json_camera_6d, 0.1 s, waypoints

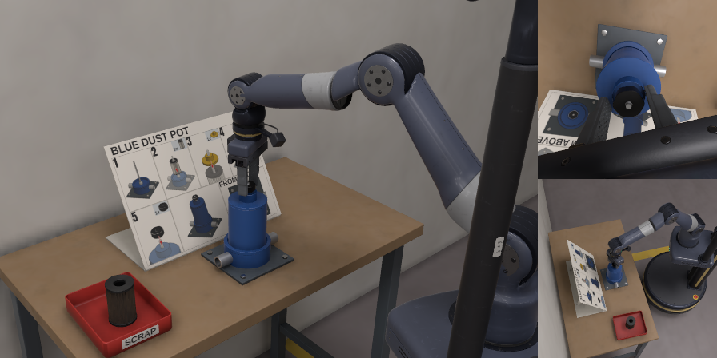R -47 14 1467, -2 90 44, -40 40 -82, 45. Camera 866, 2 -89 -45
{"arm": {"position": [-0.047, 0.014, 1.467], "rotation": [0.917, 0.190, -0.350, -0.398, 0.402, -0.825], "gripper": 0.045}}

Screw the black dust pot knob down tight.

{"arm": {"position": [-0.047, 0.014, 1.467], "rotation": [0.999, 0.032, -0.032, -0.043, 0.445, -0.895], "gripper": 0.045}}
